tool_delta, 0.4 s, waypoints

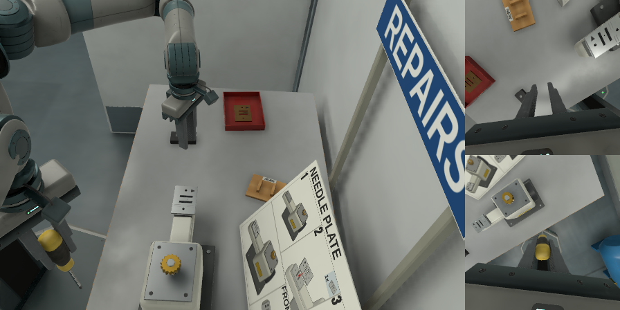R -260 578 286, 0 100 0, -65 0 -76, 29. L -90 750 709, 0 100 0, -49 0 -87, 29. Base. Camera 870, 3 75 66, 100 -4 0

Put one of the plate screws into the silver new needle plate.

R500500500500500500471 L464441532500500462496 B500500500
